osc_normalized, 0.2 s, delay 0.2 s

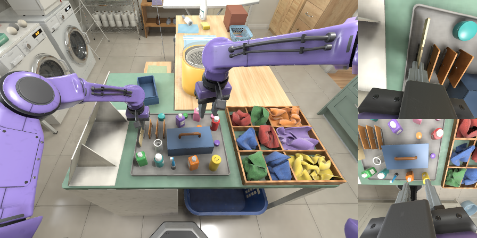R 485 -99 282, 0 0 -100, 21 -98 0, 35. L 582 180 61, 0 0 -100, 1 -100 0, 2. Base. Head 0 52. Camera 125 0 703, 62 0 -79, 0 -100 0

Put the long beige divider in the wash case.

[0.000, 0.000, 0.000, 0.000, 0.000, 0.000, 0.25, 0.001, 0.001, 0.030, 0.000, 0.000, 0.000, 1.00, 0.000, 0.000, 0.000, 0.000, 0.000]
